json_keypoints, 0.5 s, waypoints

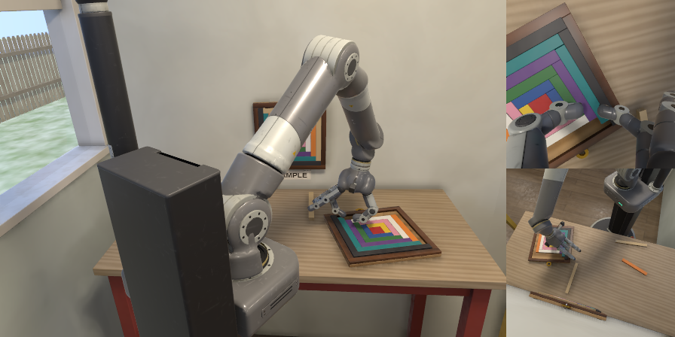R 595 32 909, -17 8 -98, -25 96 12, 21, tips 0 -24 158, 30 122 159, 0 21 160, -30 125 157. Base. Camera -383 -481 1573, 66 63 -40, 67 -74 -6
{"arm": {"points": [615.0, 22.4, 1027.4, 600.3, 12.7, 906.9, 589.9, 52.2, 912.0], "thumb": [0.0, -23.5, 157.9], "index": [30.3, 122.4, 159.0], "middle": [0.0, 20.9, 159.9], "ring": [-30.3, 124.9, 156.8]}, "base": [0.0, 0.0, 0.000]}

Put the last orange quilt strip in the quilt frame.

{"arm": {"points": [497.0, 167.3, 1028.1, 478.6, 166.2, 907.8, 491.2, 205.1, 912.5], "thumb": [0.0, -24.2, 157.3], "index": [30.3, 125.2, 156.2], "middle": [0.0, 20.3, 159.8], "ring": [-30.3, 124.8, 156.9]}, "base": [-0.1, 0.0, 0.000]}
